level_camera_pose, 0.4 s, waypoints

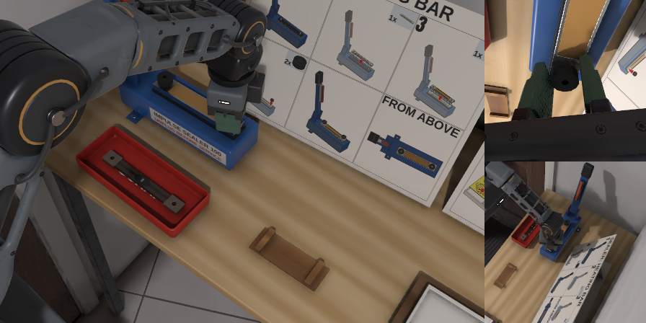R -3 723 605, 0 100 1, 21 -1 98, 31. Camera 815, 2 81 58, 100 -2 0
R499681401500600501521499598031

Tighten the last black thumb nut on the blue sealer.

R499681401500600501471499596019
